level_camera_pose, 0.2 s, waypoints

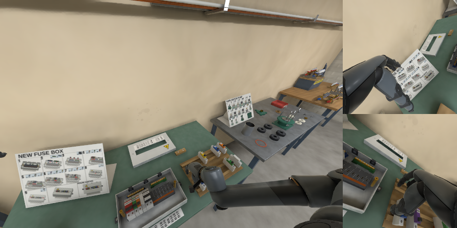R 112 640 319, 0 100 0, -32 0 95, 36, tips 17 10 124, 27 82 125, 6 44 75, -13 40 66. L -545 303 164, 0 100 0, -1 0 -100, 96, tips 17 13 122, 29 -106 123, 6 -107 125, -18 -107 121. Base. Head -14 34. Camera 1605, 0 56 83, 100 0 0
R528660330500600500468500595036t500500500i500500500m500500500r500500500 L364576291500600500499500400096t500500500i500500500m500500500r500500500 B500500500 E500500

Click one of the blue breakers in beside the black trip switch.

R538662333500600500468500595037t500499500r500500499
